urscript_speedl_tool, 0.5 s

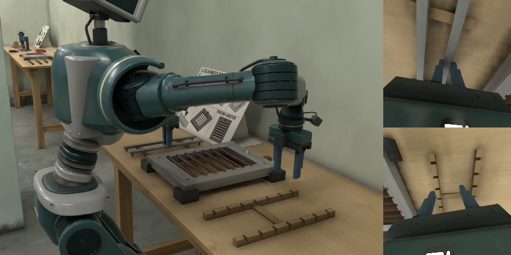R 267 432 1046, 0 100 0, 60 0 -80, 58. L -86 513 1491, 0 100 0, 48 0 -88, 17. Base. Camera 1344, 0 29 96, 100 -1 0

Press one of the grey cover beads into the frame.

speedl(in_tool([0.000, 0.000, 0.000, 0.00, 0.00, 0.00]), a=5) # right
rq_move(121) # right
speedl(in_tool([0.002, 0.001, -0.027, 0.00, 0.00, 0.00]), a=5) # left
rq_move(255) # left
set_base([0.000, 0.000, 0.000])
